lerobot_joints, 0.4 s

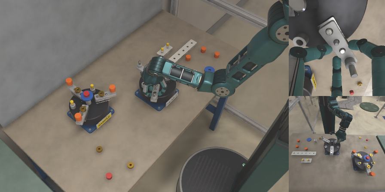R joints -13 14 88 -30 -82 -125, 485 46 118, -6 3 -100, -73 68 7, 29, tips 0 -19 149, 29 17 153, -15 9 150. Torso joints 842. Camera 120 824 1221, 28 -53 -80, -88 -47 1
{"j1.pos": -13.4, "j2.pos": 13.7, "j3.pos": 88.3, "j4.pos": -30.4, "j5.pos": -81.9, "j6.pos": -125.2, "grip.pos": 20, "thumb_x.pos": 0.0, "thumb_y.pos": -18.6, "thumb_z.pos": 149.4, "index_x.pos": 28.7, "index_y.pos": 16.6, "index_z.pos": 152.5, "middle_x.pos": -14.9, "middle_y.pos": 8.6, "middle_z.pos": 149.9, "t1.pos": 842.0}

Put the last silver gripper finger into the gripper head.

{"j1.pos": -13.3, "j2.pos": 13.6, "j3.pos": 88.4, "j4.pos": -30.3, "j5.pos": -81.9, "j6.pos": -125.2, "grip.pos": 29, "thumb_x.pos": 0.0, "thumb_y.pos": -28.8, "thumb_z.pos": 150.4, "index_x.pos": 34.5, "index_y.pos": 19.6, "index_z.pos": 152.6, "middle_x.pos": -24.1, "middle_y.pos": 13.3, "middle_z.pos": 151.0, "t1.pos": 842.0}
